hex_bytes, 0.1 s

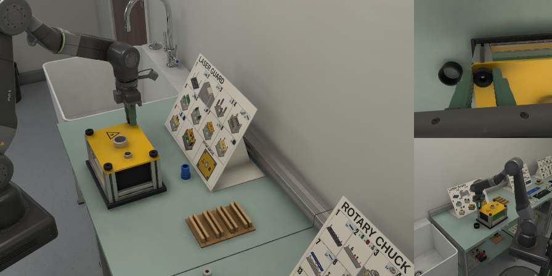R -258 895 1407, 0 100 0, 45 0 -89, 25. Base. Camera 1923, -1 57 82, 100 1 0

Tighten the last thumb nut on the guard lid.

7FA804802801800A5AFFF800800800
